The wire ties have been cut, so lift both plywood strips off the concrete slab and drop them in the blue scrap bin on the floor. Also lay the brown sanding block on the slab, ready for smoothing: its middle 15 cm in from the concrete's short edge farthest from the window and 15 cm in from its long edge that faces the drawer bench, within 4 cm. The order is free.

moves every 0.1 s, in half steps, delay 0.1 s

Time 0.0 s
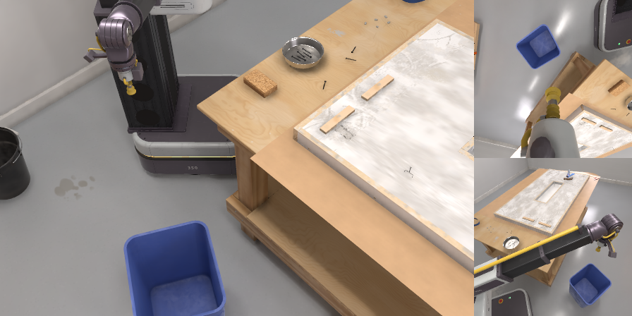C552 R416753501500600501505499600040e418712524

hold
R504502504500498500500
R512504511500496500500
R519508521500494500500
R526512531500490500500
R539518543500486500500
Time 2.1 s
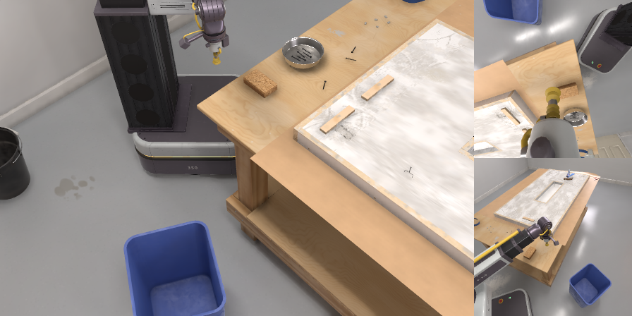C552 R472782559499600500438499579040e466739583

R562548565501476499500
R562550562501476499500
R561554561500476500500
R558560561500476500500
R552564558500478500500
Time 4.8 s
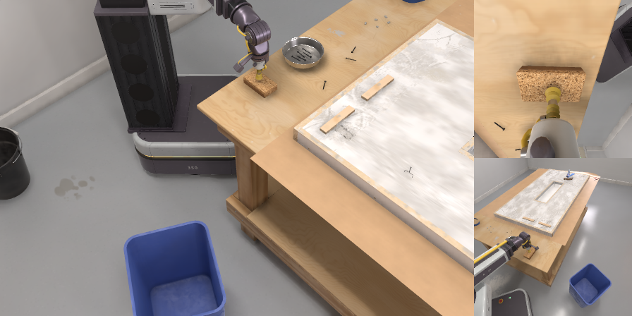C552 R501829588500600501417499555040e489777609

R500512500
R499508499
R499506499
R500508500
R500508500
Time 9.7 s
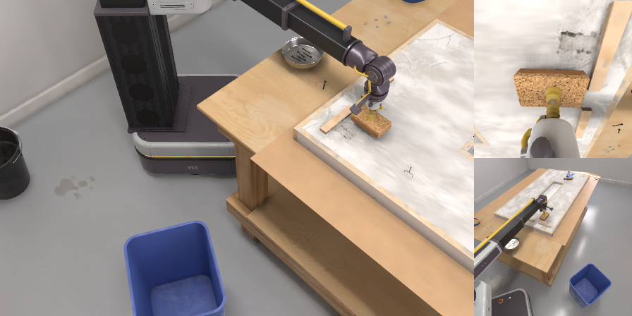C552 R584814525500600500417500555000e569766543

R501510499
R501510499
R501508501
R501508501
R500508500
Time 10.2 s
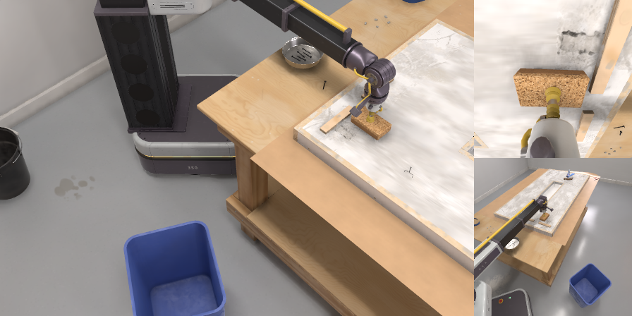C552 R585816525500600500417500555000e569768543

R500506500
R500506500
R500506500
R500508500
R500500500
hold
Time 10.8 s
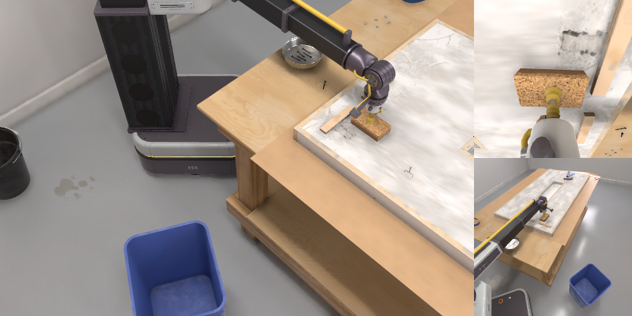C552 R585818525500600500417500555000e569769543

hold
hold
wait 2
R500500500500500500530
hold
hold
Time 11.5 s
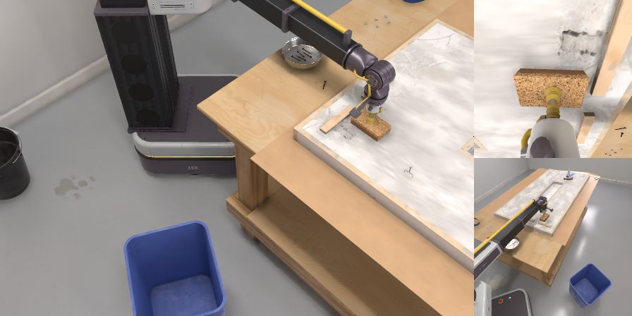C552 R585818525500600500417500555040e569769543

hold
hold
hold
R500492500
R497484500
R492474503
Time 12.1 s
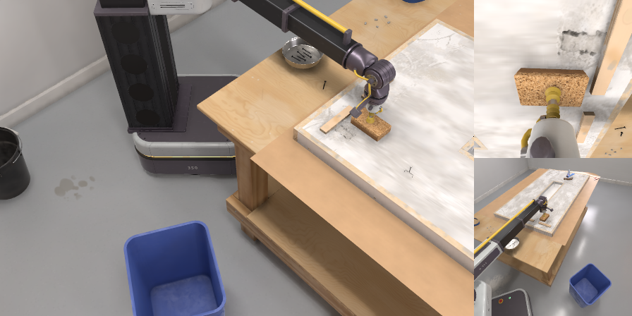C552 R585816525500600500417500555040e569767543

R483468506
R466464515
R449468518
R435482521
R430498521
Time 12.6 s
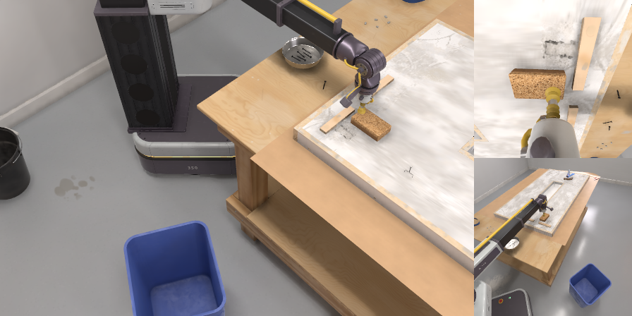C552 R574808528500600500417500555040e558761547

R434514520
R444528518
R462536513
R478538509
R490530504
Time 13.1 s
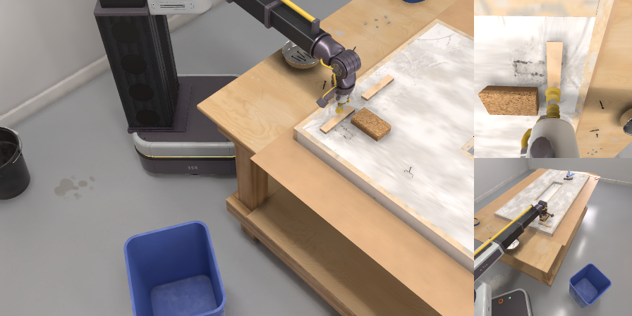C552 R561816533500600500417500555040e546767552

R497520500
R500510500
hold
hold
R500500500
R503504497
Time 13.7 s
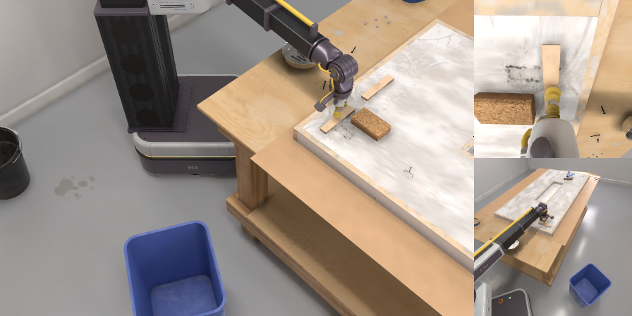C552 R560818533500600500417500555040e546769552

R504508496
R503510497
R500510497500500500460
R499510499
R500510500
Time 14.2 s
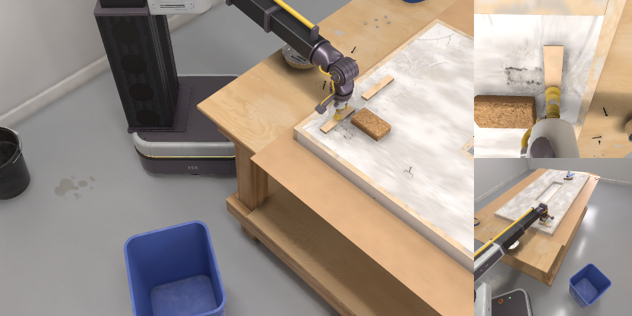C552 R561821532500600500417500555040e546772551

R500508500
R501506501
R500506500
R500506500
R500500500
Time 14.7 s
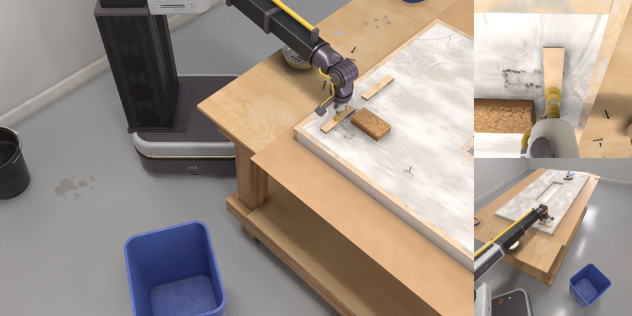C552 R561822532500600500417500555000e546773552

hold
hold
hold
hold
hold
R500494500
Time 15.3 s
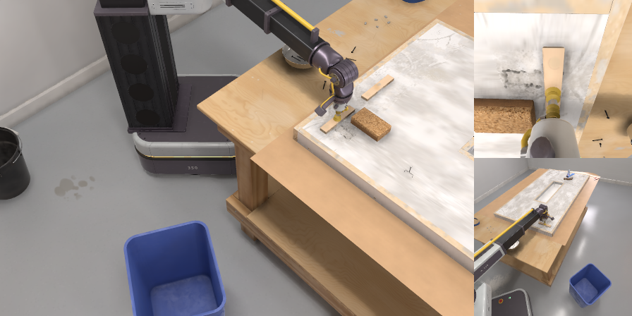C552 R561822532500600500417500555000e546773552

R499484501
R497472500
R497460497
R493450493
R483444489
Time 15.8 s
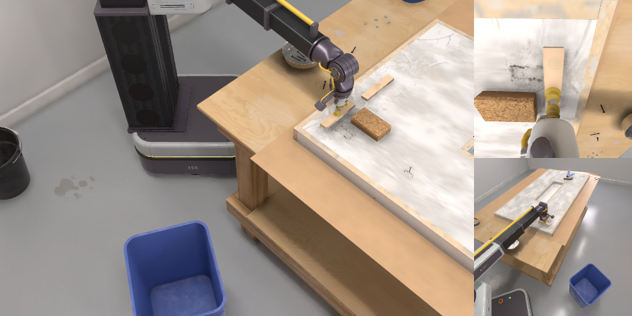C552 R560814532500600500417500555000e545765551

R466444475
R448450461500502500500
R433462449500506500500
R420476445501508501500
R415488444501512501500
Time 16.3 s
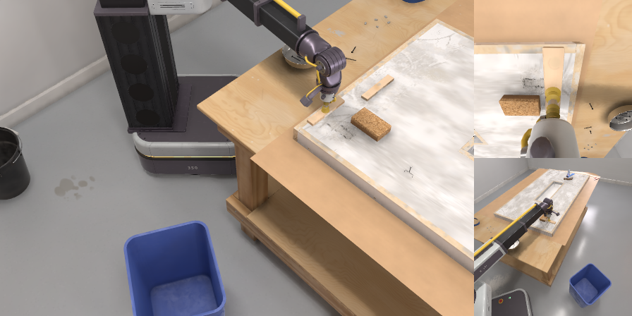C552 R545802521500600501419499558000e532755541

R413494444499514501500
R413498444499512501500
R411502445500512500500
R413508447500512500500
R410512447500514500500
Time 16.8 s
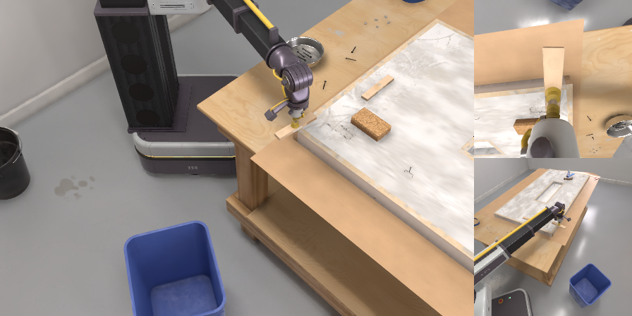C552 R521802506500600501426499568000e511755528

R410514449499514501500
R410516452499514501500
R411520456500512500500
R410522458500512500500
R412524459500512500500
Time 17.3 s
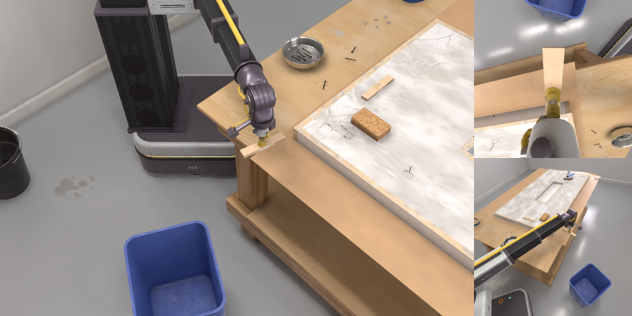C552 R496807493500600501435499576000e489759516

R412524459500514500500
R412528459499514501500
R413532461499512501500
R413536463500512500500
R414538465500514500500
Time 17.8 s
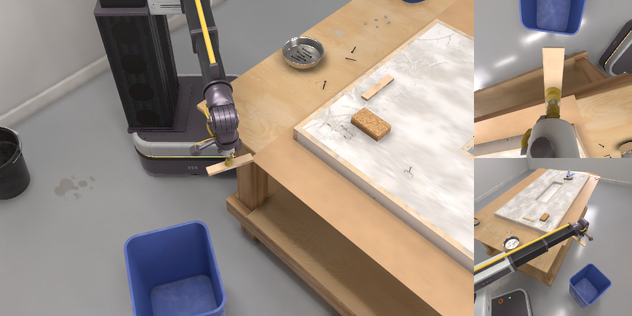C552 R472815482500600501445499584000e468767506

R414542465500514500500
R414548465500512500500
R419552469500512500500
R422556472499514501500
R422562472499514501500
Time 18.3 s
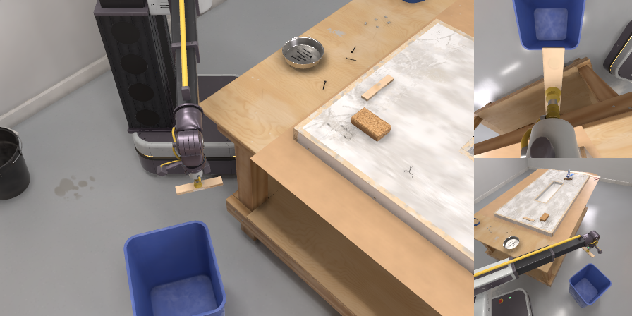C552 R449829473500600500457500590000e448779498

R424564472500512500500
R429570473501512501500
R432574476501514501500
R439580480500514500500
R445584486499512501500
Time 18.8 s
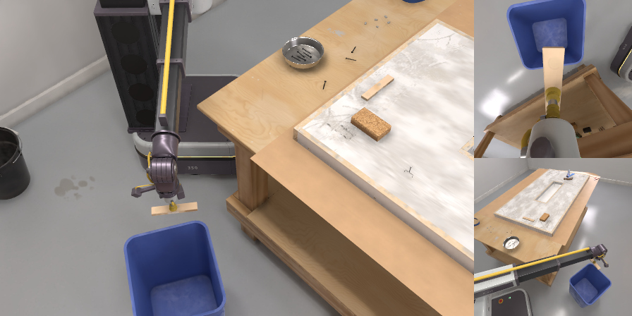C552 R429849466500600501468499595000e430797490

R453590488499510501500
R459594488500508500500
R466596489
R470596491
R474600492
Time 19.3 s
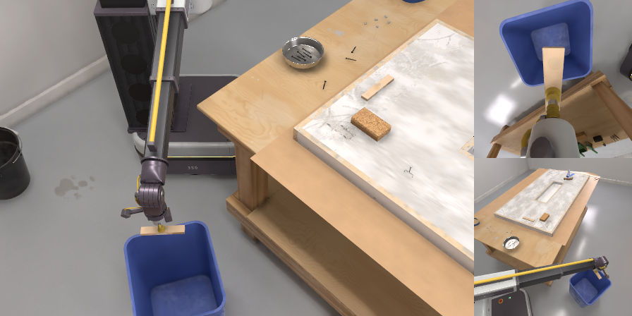C552 R419875463500600501474499596000e421820487

R480602495
R486602500
R490598502
R493594502
R497590500
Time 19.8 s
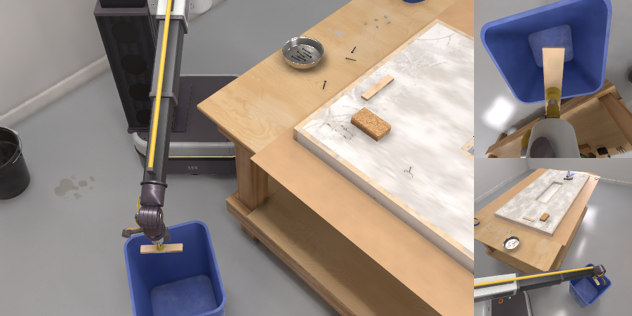C552 R415903463500600501474499596000e417845485

R499578499
R499566499
R499552499
R500542500
R501530499
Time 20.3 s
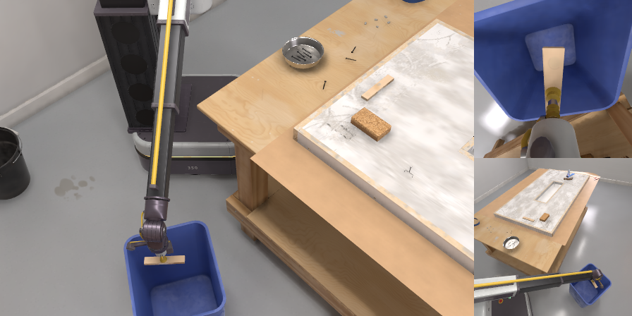C552 R415920463500600501474499596000e417861484

R501520499
R500510500
hold
hold
hold
R500500500500500500530
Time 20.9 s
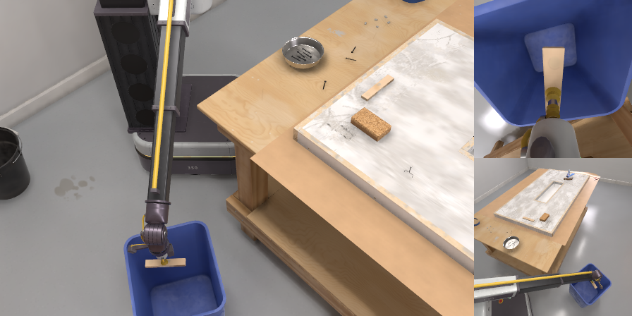C552 R415922463500600501474499596000e417864484

hold
hold
hold
hold
hold
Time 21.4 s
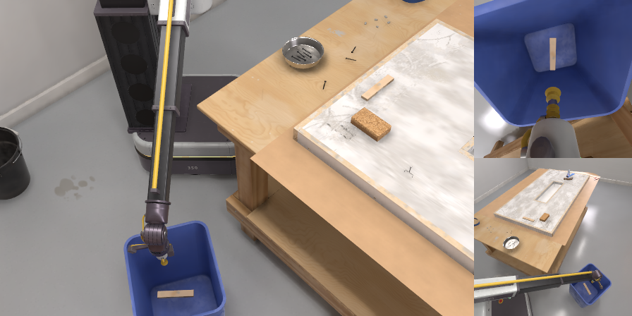C552 R415922463500600501474499596040e417864484

hold
hold
R501492499
R501482499
R501472499
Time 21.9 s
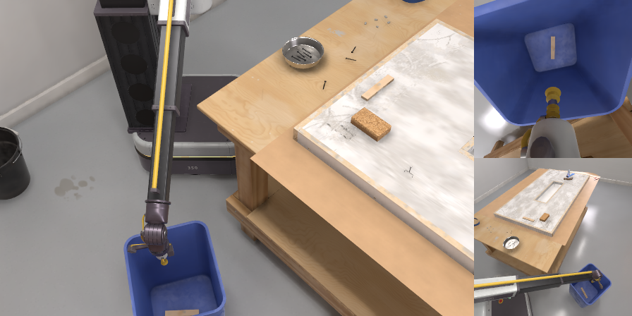C552 R415921462500600501474499596040e417862484

R500462500
R501448501
R503436500
R503424500
R503416500
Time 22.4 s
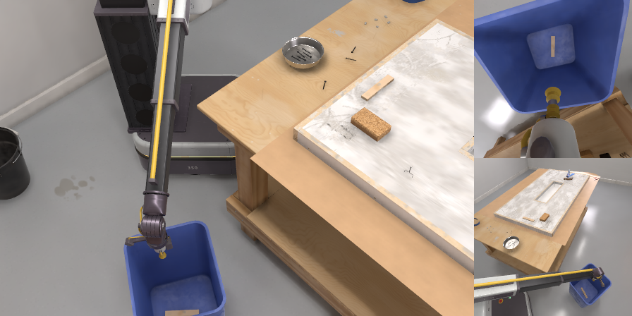C552 R415906462500600501474499596040e418848485

R506402503
R510396504
R513398504
R518400504
R523400505
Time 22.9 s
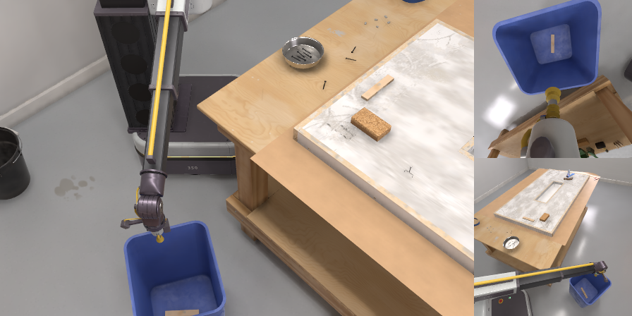C552 R418878463500600501474499596040e420823486

R526398508
R530402509
R534406511
R543408513500498500500
R550408517500494500500
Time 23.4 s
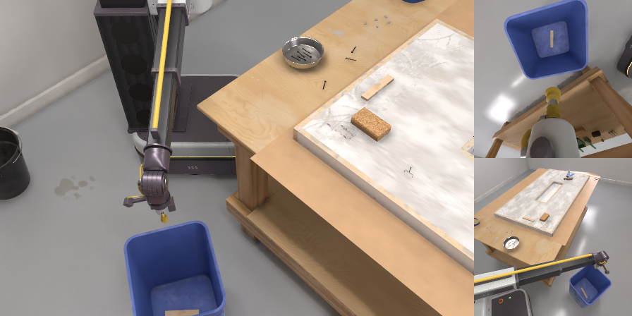C552 R427851466500600501473499596040e429799490

R556414523500492500500
R560420527500490500500
R566426530500488500500
R568434530500488500500
R574438533501490499500
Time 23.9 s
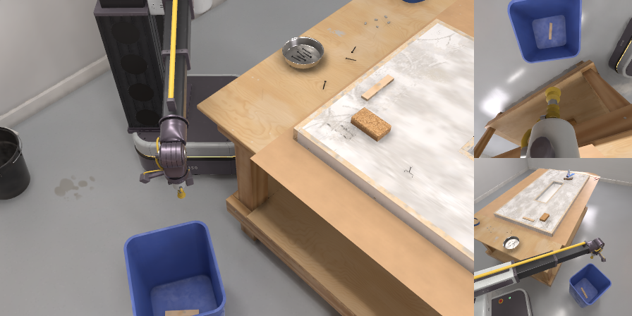C552 R444830473499600500464499593040e444780498

R576442534501490499500
R581446537500490500500
R584454539500488500500
R587458542500488500500
R590462542500490500500
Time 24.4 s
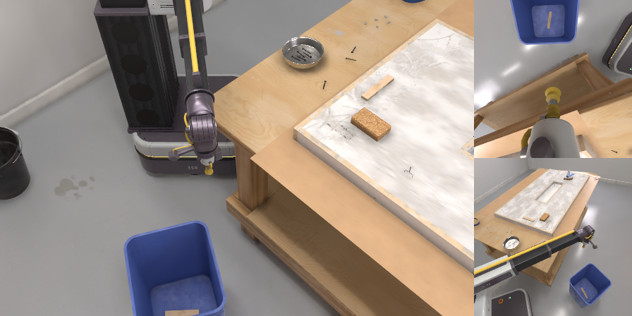C552 R467816484499600501454499589040e464767508

R589464544500490500500
R587466545500488497500
R587470548500488497500
R590476548500490500500
R591478546500490500500
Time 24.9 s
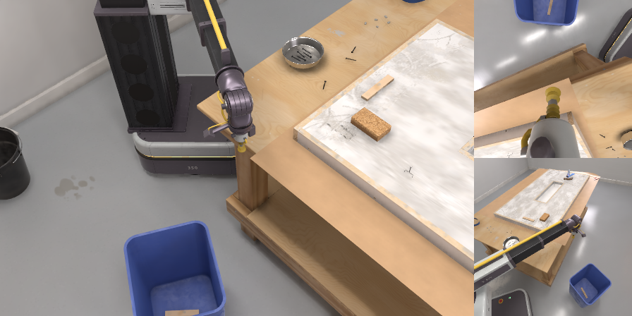C552 R491808496500600500446500584040e485760520

R591476546500488500500
R589478549500488500500
R589482552501490499500
R589482552501490499500
R587484551500490500500
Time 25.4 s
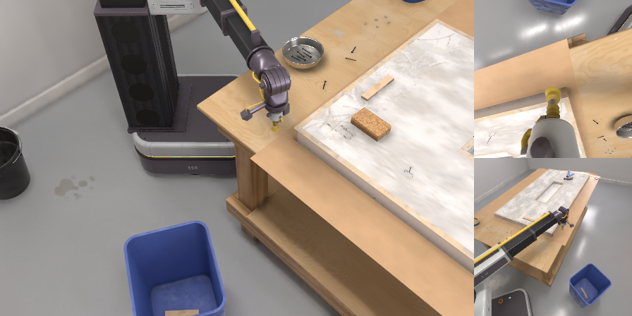C552 R516802510500600500437499578040e507755532

R586488552500488500500
R587490553500488500500
R587490553500490500500
R587492553501490499500
R584494554501488499500
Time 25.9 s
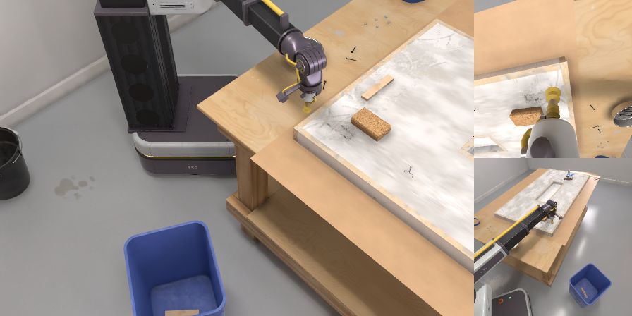C552 R540799524499600500429499571040e528752545

R586494555500488500500
R585496556500490500500
R586498558500490500500
R586500558501488499500
R586502558501488499500
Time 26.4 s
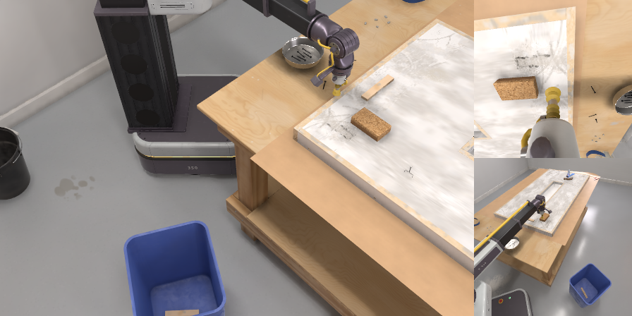C552 R564798540499600500422499562040e548752559

R585506559500490500500
R585508562500490500500
R583510563500492500500
R578516561501494499500
R570526557
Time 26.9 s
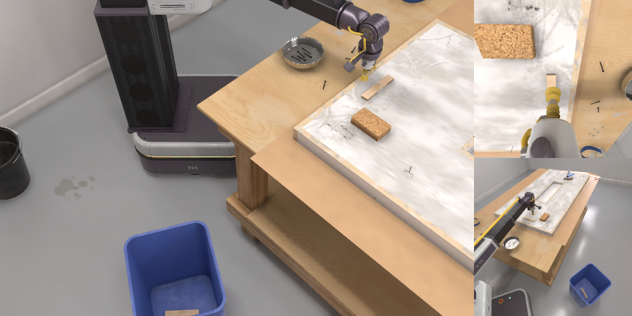C552 R586801556499600500417499556040e569754573

R562534551
R546544539
R530552526
R514550514
R507544507
